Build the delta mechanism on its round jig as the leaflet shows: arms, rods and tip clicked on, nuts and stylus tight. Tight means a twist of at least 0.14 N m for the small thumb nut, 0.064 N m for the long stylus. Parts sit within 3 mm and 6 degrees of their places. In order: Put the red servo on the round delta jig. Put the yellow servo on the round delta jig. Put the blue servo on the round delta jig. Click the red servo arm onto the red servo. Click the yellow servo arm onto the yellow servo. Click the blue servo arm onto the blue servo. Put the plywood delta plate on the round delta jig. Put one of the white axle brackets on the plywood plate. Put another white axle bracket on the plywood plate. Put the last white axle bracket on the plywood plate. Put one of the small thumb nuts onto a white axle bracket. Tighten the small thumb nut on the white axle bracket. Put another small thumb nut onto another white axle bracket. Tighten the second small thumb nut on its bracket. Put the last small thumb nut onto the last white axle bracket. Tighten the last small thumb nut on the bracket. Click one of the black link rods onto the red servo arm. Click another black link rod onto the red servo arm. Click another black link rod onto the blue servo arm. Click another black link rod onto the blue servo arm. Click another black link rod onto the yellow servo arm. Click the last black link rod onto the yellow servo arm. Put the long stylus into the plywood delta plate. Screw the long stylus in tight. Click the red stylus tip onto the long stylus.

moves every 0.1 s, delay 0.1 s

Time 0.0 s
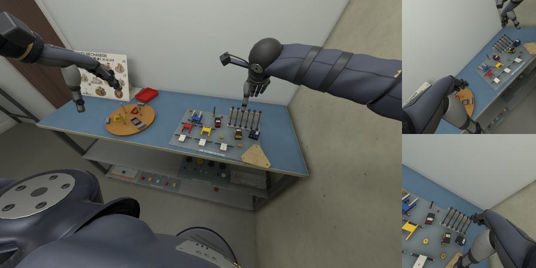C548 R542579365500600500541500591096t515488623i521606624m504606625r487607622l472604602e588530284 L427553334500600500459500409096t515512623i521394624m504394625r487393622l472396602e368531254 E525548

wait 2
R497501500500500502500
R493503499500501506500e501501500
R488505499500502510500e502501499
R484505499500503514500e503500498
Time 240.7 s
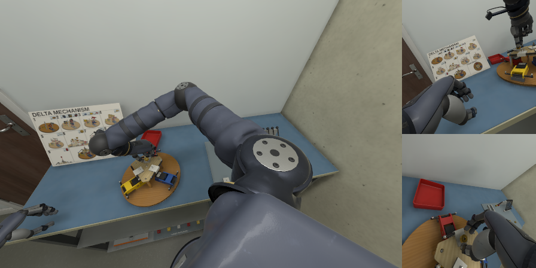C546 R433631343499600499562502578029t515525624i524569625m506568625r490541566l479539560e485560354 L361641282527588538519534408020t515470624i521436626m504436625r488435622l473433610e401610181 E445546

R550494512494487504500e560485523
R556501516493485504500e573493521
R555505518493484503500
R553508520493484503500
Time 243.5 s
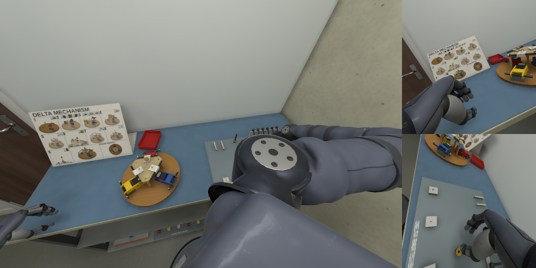C545 R569649354508600495411510545030t515524624i524569625m506569625r490541566l479539560e607551289 L360641282527588538519534408020t515470624i521436626m504436625r488435622l473433610e400610182 E445546

R517515500503487506500e499521501
R510512500502491504500e499514504 Le500499500
R505509500501494503500e499510505
R502505500
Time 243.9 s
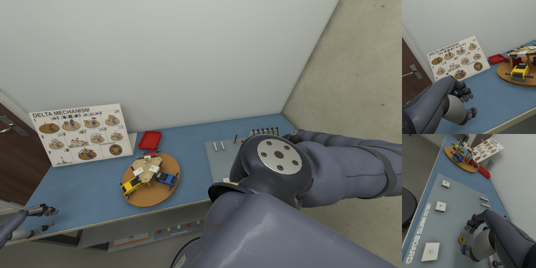C546 R576655354500600500404500529030t515524624i524569625m506569625r490541566l479539560e607559287 L361641282527588538519534408020t515470624i521436626m504436625r488435622l473433610e401609181 E445546

hold
hold
hold
hold
R500501500500499500500
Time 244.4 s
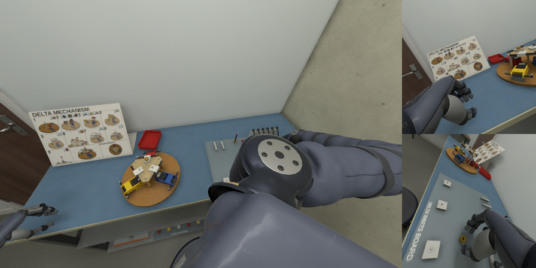C546 R576655354500600500404500528030t515524624i524569625m506569625r490541566l479539560e607561288 L361641282527588538519534408020t515470624i521436626m504436625r488435622l473433610e401610181 E445546

R499503501
R499509501
R500514501500500499500
R501512500
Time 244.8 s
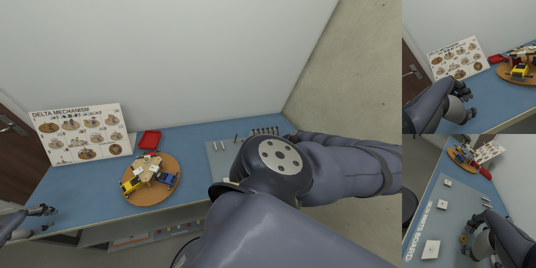C546 R576657354500600500404500527030t515524624i524569625m506569625r490541566l479539560e607562289 L361641282527588538519534408020t515470624i521436626m504436625r488435622l473433610e401610181 E445546

R500507500
R500503500
hold
hold
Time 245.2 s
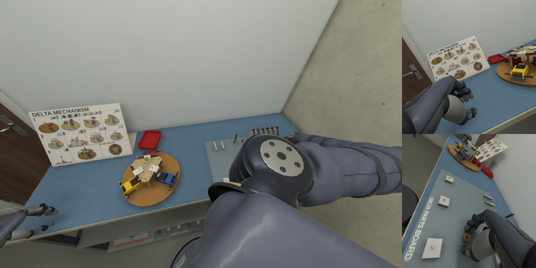C546 R576661354500600500404500527030t515524624i524569625m506569625r490541566l479539560e606565290 L361641282527588538519534408020t515470624i521436626m504436625r488435622l473433610e401610181 E445546

Rt500504500i500497500m500496500
Rt500505500m500495500
Rt500505500i500497500
Rt500504500i500497500m500495500
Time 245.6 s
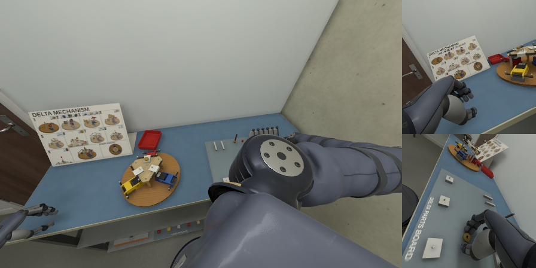C546 R576661354500600500404500527023t515528624i524567625m506565625r490541566l479539560e606565289 L361641282527588538519534408020t515470624i521436626m504436625r488435622l473433610e401610181 E445546

Rt500504500i500497500m500495500
Ri500497500m500495500
Rt500504500i500496500m500495500
Rt500499500m501500500
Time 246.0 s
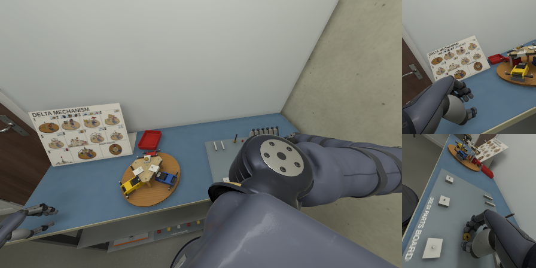C546 R576661354500600500404500527016t515531624i524564625m506561626r490541566l479539560e606565289 L361641282527588538519534408020t515470624i521436626m504436625r488435622l473433610e401610181 E445546

Ri500496501
Ri500496500m500501499
Ri500498500
Rt500507499m500496499
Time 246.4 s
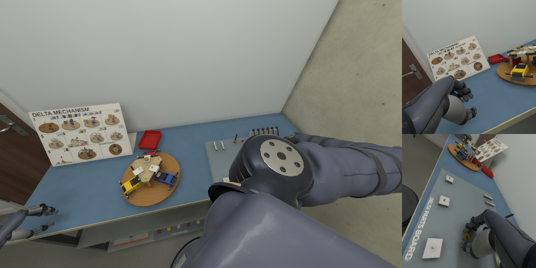C546 R576661354500600500404500527016t515529625i524560626m506561625r490541566l479539560e606565289 L361641282527588538519534408020t515470624i521436626m504436625r488435622l473433610e401610181 E445546

Rt501511498i499498499m500495499r500500497l500500497
Rt501508498i499498499m500496499
Rt501508498i499497499m499496499r500500497l501500497
Rt501509498i499496499m499495498r500500497l501501498
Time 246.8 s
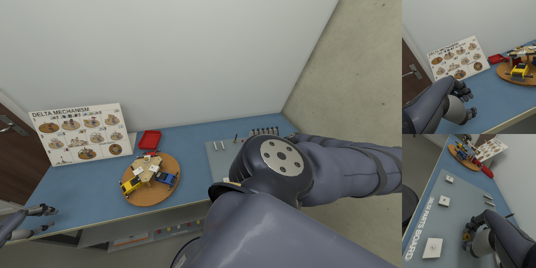C546 R576661354500600500404501527014t515532624i524560625m506560625r490541563l478539557e606565290 L361641282527588538519534408020t515470624i521436626m504436625r488435622l473433610e401610181 E445546

Rt500509497i499495498l501501498
Rt500510497i499494498m500493497r500500497l500500498
Rt500511497r500501497l500500498
R500498500l500500498
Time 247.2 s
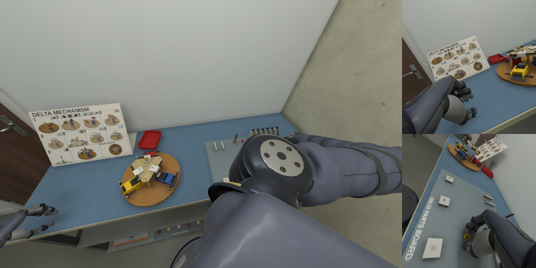C546 R576661354500600500404501527013t515532624i523560625m506559625r490541560l479540555e606565289 L361641282527588538519534408020t515470624i521436626m504436625r488435622l473433610e401610181 E445546

R499489500500497500500r500501497l500501498
R496480499500494500500t501512497l500501498
R485473497500488500500r500501498l500501498
R473470495500483500500t501513496m500493497
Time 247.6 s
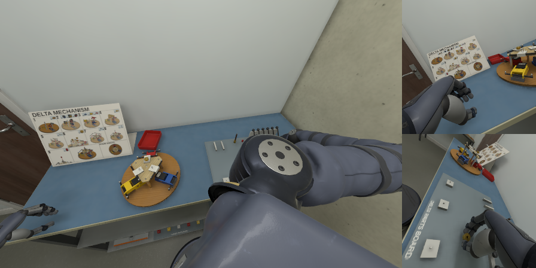C546 R574655354501600500402501521013t515532624i523560625m506559625r490542557l478541552e606562289 L360641282527588538519534408020t515470624i521436626m504436625r488435622l473433610e401610181 E445546

R464475495500481500500r500501499l500501499
R459482494499481500500t501514495i499494498
R457487493499480501500m499492496
R456489493500480501500
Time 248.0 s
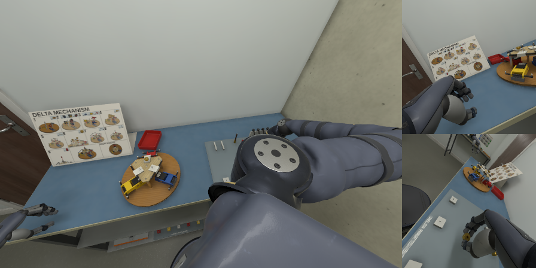C546 R559645352501600500400501492012t515532624i524560625m506559625r490543556l478542551e606555295 L361641282527588538519534408020t515470624i521436626m504436625r488435622l473433610e401610181 E445546

R455491493500481501500
R455493493500481500500
R455493493500481500500
R455493493500481500500
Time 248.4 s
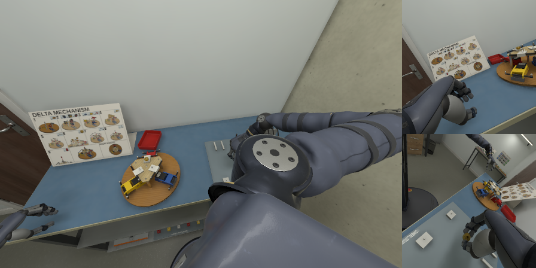C546 R539641348501600500407501463012t515532624i524560625m505559625r490543556l478542551e603553307 L361641282527588538519534408020t515470624i521436626m504436625r488435622l473433610e401610181 E445546

R455493493499481500500
R455493492499481501500
R455493492500481501500
R455493493500481500500
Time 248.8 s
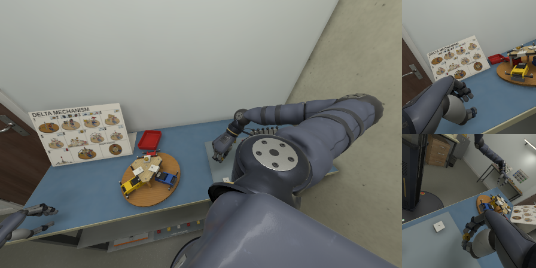C546 R520638345500600499422500438012t515532624i524560625m505559625r490543556l478542551e596553323 L361641282527589538519534408020t515470624i521436626m504436625r488435622l473433610e401610181 E445546

R456493493500481500500t500514496
R455492493500481501500
R455493493500481501500
R455493492500480500500
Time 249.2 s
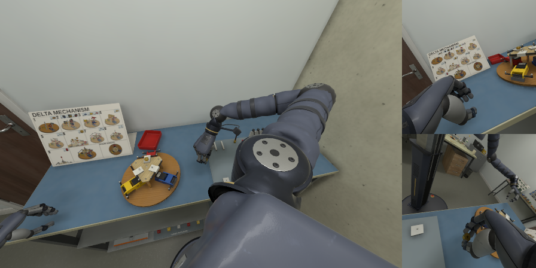C546 R500635342500600500443500418012t515532624i524560625m505559625r490543556l478542551e582555341 L361641282527589538519534408020t515470624i521436626m504436625r488435622l473433610e401610181 E445546

R455493492500480500500
R455493493500481501500t499510498i499496499m501494498
R456493493500481501500t499511497
R456493492500481500500t500513496i499495498m500493497
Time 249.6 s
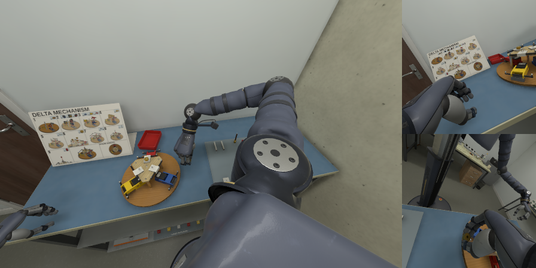C546 R480632339500600500469500405013t514532625i523560625m506559625r490543556l478542551e560556356 L361641282527589538519534408020t515470624i521436626m504436625r488435622l473433610e401610181 E445546

R455492492500481500500t500510497i500496499m499494497e441499517
R455493493500481500500m499493497e439498512
R455493493500481500500e439497507
R455493492500481501500
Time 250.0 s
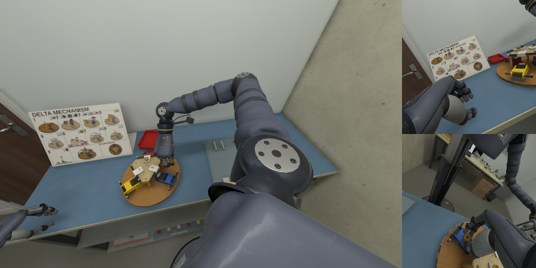C546 R461629335501600500498500400013t514532624i524559625m506559625r490543556l478542551e534556363 L361641282527589538519534408020t515470624i521436626m504436625r488435622l473433610e401610181 E445546

R455493492500481501500
R456495492500481500500
R455497493501481500500
R456500493501481501500e442503483
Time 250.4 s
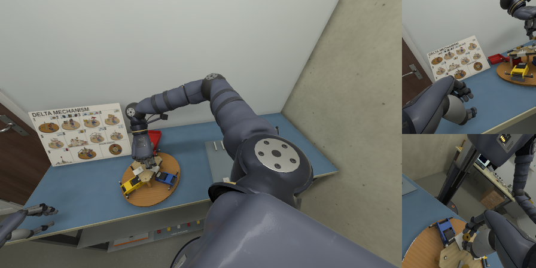C546 R441627332500600499527499404012t514532624i524559625m506559625r490543556l478542551e508556362 L361641282527589538519534408020t515470624i521436626m504436625r488435622l473433610e401610181 E445546

R464505494500484500500e450503481
R474508495500488500500 Le500500500
R487510497501492501500
R496510499501496501500
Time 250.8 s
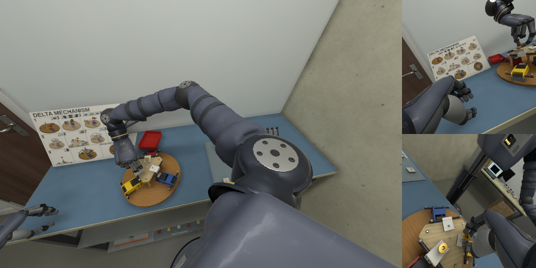C545 R427629330500600499547499412012t514532624i524559625m506559625r490543556l478542551e487559355 L361641282527588538519534408020t515470624i521436626m504436625r488435622l473433610e401609181 E445546

R499505501
R500502500500500500500
Rt501510497i499497499
hold
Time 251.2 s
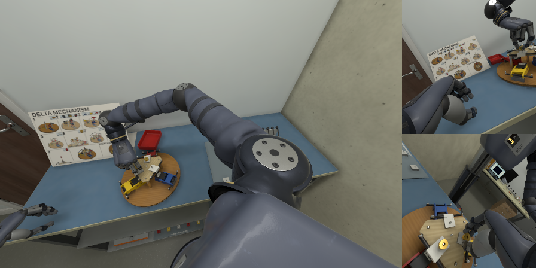C546 R426631330500600500549500413012t514532624i524559625m506559625r490543556l478542551e485561353 L360641282527589538519534408020t515470624i521436626m504436625r488435622l473433610e401610181 E445546

hold
hold
R502501501
R502502501
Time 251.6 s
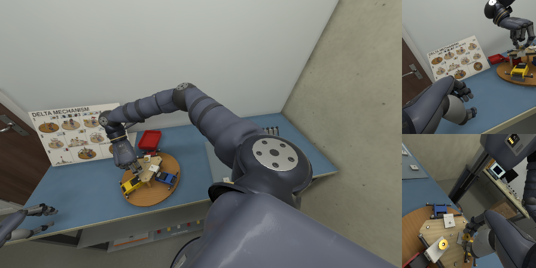C546 R427631330500600500549500413013t515532624i524560625m506559625r490543556l478542551e485561354 L361641282527588538519534408020t515470624i521436626m504436625r488435622l473433610e401610181 E445546

R501505500
R500507499e499501499
R500506499e499501499
R500503500e498499499
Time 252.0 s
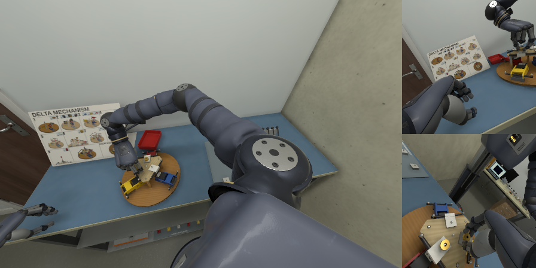C546 R427634330500600500549500413013t515532624i524560625m506559625r490543556l478542551e485561354 L361641282527588538519534408020t515470624i521436626m504436625r488435622l473433610e401610181 E445546

Re500500500
hold
hold
hold
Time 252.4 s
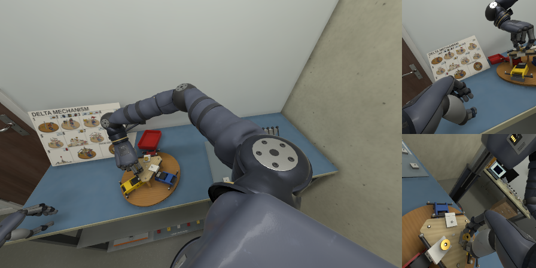C546 R427634330500600500549500413013t515532624i524560625m506559625r490543556l478542551e485561353 L361640282527588538519534408020t515470624i521436626m504436625r488435622l473433610e401610181 E445546

hold
R501500500500521500500
R501500500500543500500e535497517
R501500501500551500500t501511497i499496499m500493497
R501500501500552500500t502513496m500492496
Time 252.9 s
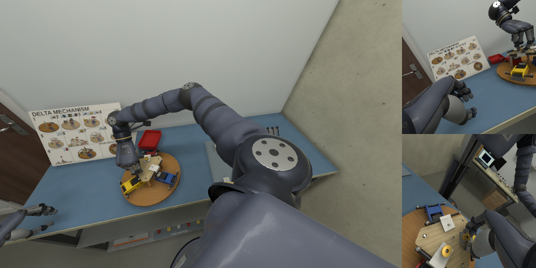C546 R427634330500600500520500402012t514532624i524560625m506559625r490543556l478542551e492561357 L361640282527588538519534408020t515470624i521436626m504436625r488435622l473433610e401610181 E445546

R500500501500552500500t502514496i499495498m500491496e544491513
R500500501500551501500i499494498
R501500500500545501500
R501500500500539501500e518479503 Le500500499
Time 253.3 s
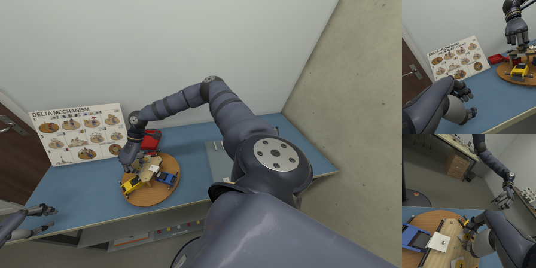C546 R427635330501600500447501415012t515533624i524560625m506559625r490543556l478542551e509558363 L361641282527588538519534408020t515470624i521436626m504436625r488435622l473433610e401610181 E445546

R500500500500535500500e504469500
R500500500500529500500
R500500500500523500500e497479498
R501500500500521500500t502512496i498495498e503494500
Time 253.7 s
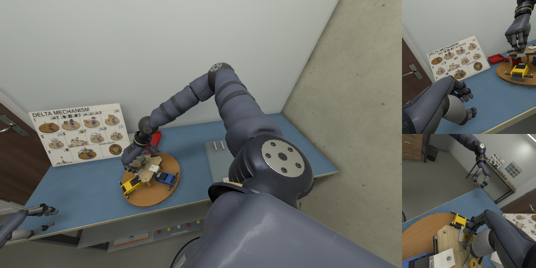C546 R427635330500600500412500453012t515533624i524560625m506559625r490543556l478542551e513547363 L361641282527588538519534408020t515470624i521436626m504436625r488435622l473433610e401610181 E445546

R501500500500521500500t501510498i499496499m500493497e509511502
R501501500500522500500
R501501500500528500500t502511497m500492497
R500500500500534500500t502513496i498494498m499491496
